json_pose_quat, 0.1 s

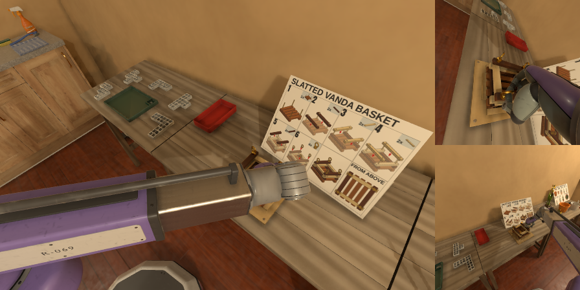R 559 -330 881, -1 0 -100, 69 73 0, 0, tips 16 42 102, 20 51 101, 7 33 78, -8 29 69, -18 31 63. Base. Camera 228 -480 1485, 51 45 -73, 54 -83 -14
{"arm": {"position": [0.559, -0.330, 0.881], "rotation": [0.004, -0.369, -0.930, 0.001], "gripper": 0.000, "thumb": [0.016, 0.042, 0.102], "index": [0.020, 0.051, 0.101], "middle": [0.007, 0.033, 0.078], "ring": [-0.008, 0.029, 0.069], "little": [-0.018, 0.031, 0.063]}, "base": [0.000, 0.000, 0.000]}

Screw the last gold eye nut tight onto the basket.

{"arm": {"position": [0.558, -0.330, 0.880], "rotation": [0.000, -0.567, -0.823, 0.000], "thumb": [0.020, 0.059, 0.092], "index": [0.023, 0.038, 0.091], "middle": [0.007, 0.032, 0.073], "ring": [-0.008, 0.029, 0.065], "little": [-0.017, 0.031, 0.059]}}
